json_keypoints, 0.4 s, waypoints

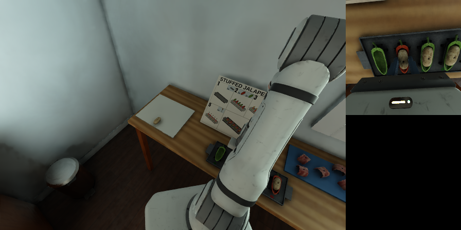R 286 -218 859, 0 0 -100, -69 -72 0, 26. Base. Head -9 48. Camera 1 137 1568, 65 -11 -75, -16 -99 0
{"arm": {"points": [285.8, -218.8, 978.6, 302.0, -201.6, 858.7, 270.1, -235.1, 858.5]}, "base": [0.0, 0.0, 0.000], "head": [-0.160, 0.846]}

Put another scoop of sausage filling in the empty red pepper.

{"arm": {"points": [286.0, -218.3, 975.9, 306.8, -196.5, 856.0, 265.9, -239.4, 855.7]}, "base": [-0.1, -0.1, 0.000]}
